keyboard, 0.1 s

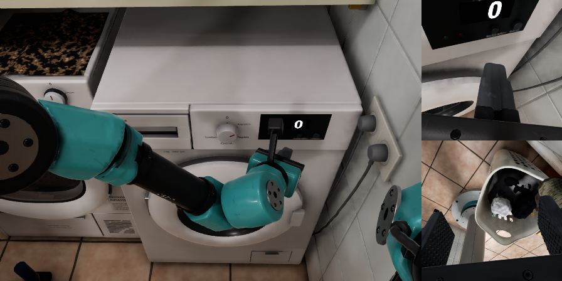R 238 448 105, 0 100 0, 73 0 -68, 94. L 140 585 466, 43 42 80, 88 0 -48, 0. Camera 1380, -2 75 66, 100 3 0

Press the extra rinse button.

-
